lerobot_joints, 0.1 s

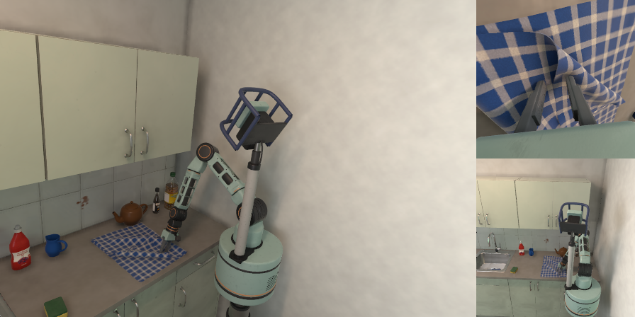R joints 4 53 30 127 28 -2 -14, 401 250 923, 0 40 -92, 0 92 40, 31. Torso joints 291. Camera -643 1193 1982, 53 -79 -31, -79 -59 14
{"j1.pos": 4.3, "j2.pos": 53.3, "j3.pos": 30.4, "j4.pos": 126.7, "j5.pos": 27.6, "j6.pos": -2.0, "j7.pos": -14.1, "grip.pos": 39, "t1.pos": 291.3}

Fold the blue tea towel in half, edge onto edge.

{"j1.pos": 2.4, "j2.pos": 53.4, "j3.pos": 30.2, "j4.pos": 125.9, "j5.pos": 28.4, "j6.pos": -2.0, "j7.pos": -13.3, "grip.pos": 39, "t1.pos": 291.3}
